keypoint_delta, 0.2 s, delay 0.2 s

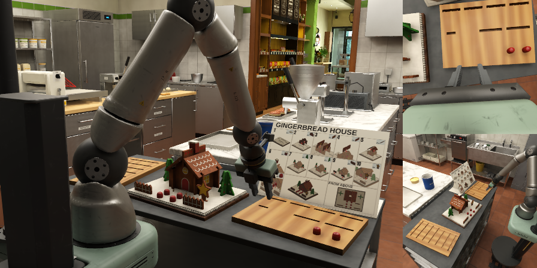R 182 400 1091, 27 89 37, 81 0 -59, 36. Base. Camera 525, 0 20 98, 100 -1 0

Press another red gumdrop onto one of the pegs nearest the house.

R578513447507495506507494506 B500500500
